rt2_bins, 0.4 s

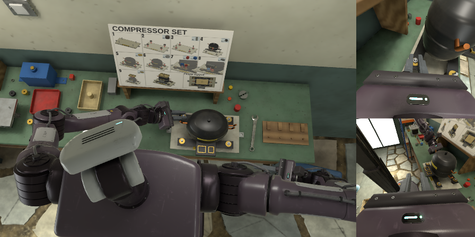R 175 -368 250, 19 90 -40, 98 -21 0, 24. L 438 -102 57, 23 -82 -53, -96 -27 1, 12. Base. Camera -10 -103 1339, 32 2 -95, 5 -100 0

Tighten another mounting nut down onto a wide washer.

0 128 128 128 128 128 128 199 128 128 128 129 128 82 255 128 128 128
